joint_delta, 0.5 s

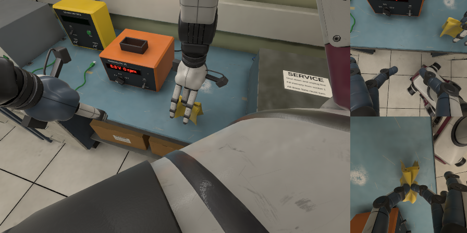R joints 150 -16 -8 127 -138 27 17, 414 -231 111, 0 -1 -100, -59 80 -1, 0, tips 0 -6 145, 23 80 145, 0 12 146, -23 78 145. L joints 111 39 81 133 82 65 -39, 427 46 192, 30 -32 -90, -72 -69 1, 45, tips 0 32 145, 23 -103 129, 0 -31 147, -23 -100 131. Torso joints 233. Camera 125 -32 506, 52 -26 -82, -45 -89 0

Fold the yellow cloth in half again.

R415618427370442675464501t500508497i500500500m500487495r500500500 L500500500500500500500501t500501500i500500501m500499500r500497497
